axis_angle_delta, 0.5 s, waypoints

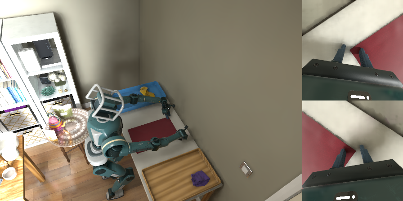R 684 -103 777, 26 36 -90, 75 -66 -5, 44. L 677 161 777, 22 -28 -93, -69 -72 5, 42. Base. Camera -39 -993 2451, 28 62 -73, 93 -36 4

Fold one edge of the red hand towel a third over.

right position: -0.4 0.5 -0.3; rotation: 0.69 0.68 0.27 1.1; gripper: 2.7
left position: -0.4 -0.5 -0.2; rotation: -0.79 0.25 -0.55 1.1; gripper: 2.7
